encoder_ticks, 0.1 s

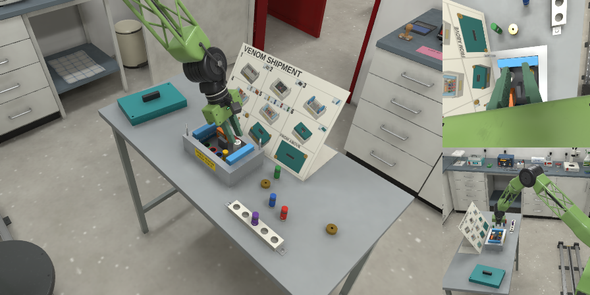R joints 8 55 93 -47 19 -85, 996 -187 136, 28 -29 -92, -85 -52 -10, 23. Torso joints 816. Base. Camera 721 -900 818, 22 70 -68, 95 -31 -1
2136,2668,3104,1511,2269,1077,23,816,0,0,2048

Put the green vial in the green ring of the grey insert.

2156,2681,3060,1624,2242,860,23,815,0,0,2048
